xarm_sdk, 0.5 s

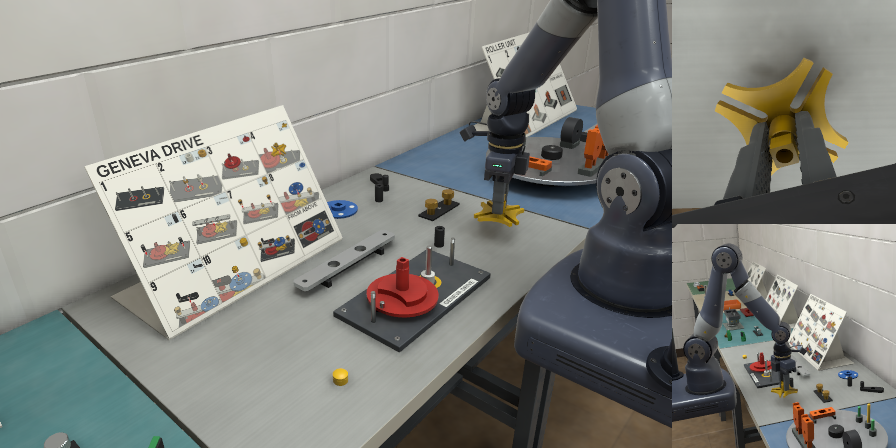R 351 -135 918, 0 -1 -100, 27 -96 1, 21. Base. Camera -114 807 1406, 63 -63 -46, -72 -69 -4
arm.set_servo_cartesian([351.1, -134.5, 917.6, 179.5, 0.3, 15.5])
arm.set_gripper_position(161)
base.move(0.0, 0.0, 0.0)

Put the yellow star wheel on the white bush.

arm.set_servo_cartesian([348.5, -8.3, 967.0, 179.7, 0.2, 6.6])
arm.set_gripper_position(12)
base.move(-0.1, -0.2, 0.0)
